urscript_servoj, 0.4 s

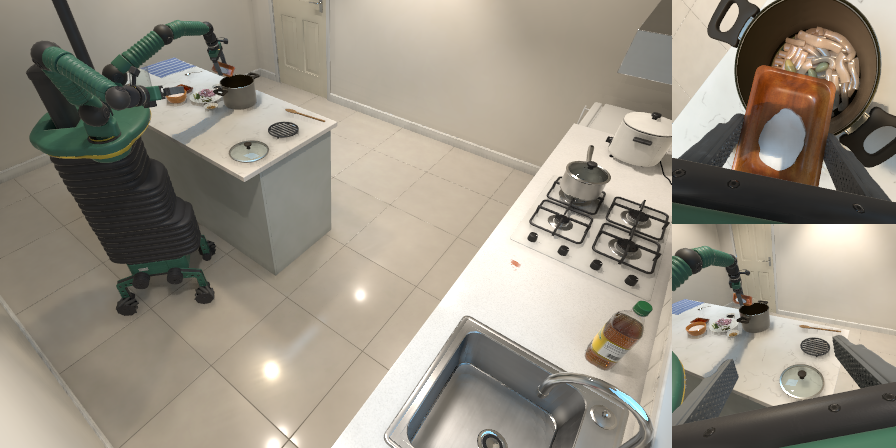R joints 104 24 61 101 46 95 54, 393 -309 1417, 40 86 -32, 92 -35 19, 110. L joints 30 61 -32 51 26 58 108, 529 667 1131, 14 27 -95, -29 -91 -30, 88. Torso joints 805. Base. Camera 744 -1849 2054, 14 72 -68, 98 -19 0
servoj([1.8167, 0.4136, 1.0562, 1.7560, 0.8068, 1.6497, 0.9483]) # right
rq_move(0) # right
servoj([0.5167, 1.0575, -0.5670, 0.8819, 0.4623, 1.0053, 1.8784]) # left
rq_move(51) # left
set_torso([0.805])
set_base([0.000, 0.000, 0.0000])

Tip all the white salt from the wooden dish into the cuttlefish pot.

servoj([1.8165, 0.4150, 1.0558, 1.7554, 0.8060, 1.6503, 0.9482]) # right
servoj([0.5522, 1.1274, -0.5807, 0.7475, 0.4498, 1.0396, 1.9024]) # left
rq_move(81) # left
set_base([0.000, 0.000, -0.0001])
